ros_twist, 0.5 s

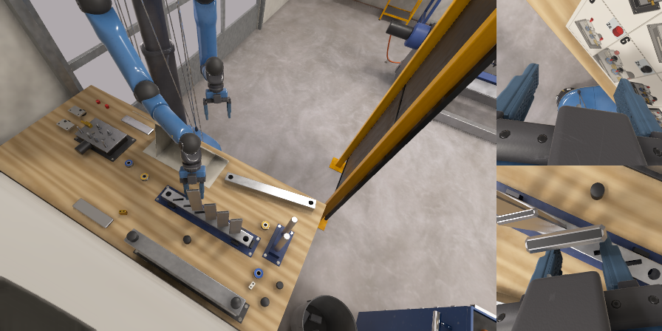R 773 -122 992, 48 -18 -86, -37 -93 -1, 47. L 453 116 1041, 36 -10 -93, -29 -96 -1, 94. Base. Camera 1207 -193 1884, -45 31 -84, 45 89 9

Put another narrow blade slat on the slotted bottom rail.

right_twist: {linear: {x: 0.006, y: 0.011, z: -0.018}, angular: {x: -0.03, y: -0.01, z: 0.02}}
right_gripper: {position: 0.034}
left_twist: {linear: {x: 0.000, y: 0.000, z: 0.000}, angular: {x: 0.00, y: 0.00, z: 0.00}}
left_gripper: {position: 0.094}
cmd_vel: {linear: {x: 0.000, y: 0.000}, angular: {z: 0.000}}
